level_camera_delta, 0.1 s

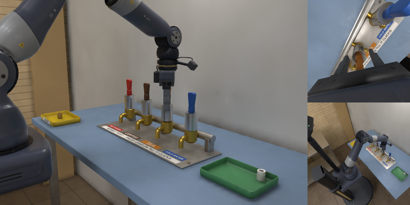R 45 229 964, -1 100 -1, -9 -1 -100, 62. Base. Camera 360, 0 22 97, 100 0 0

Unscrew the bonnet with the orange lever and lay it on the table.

R500500500500555499500 B500500500
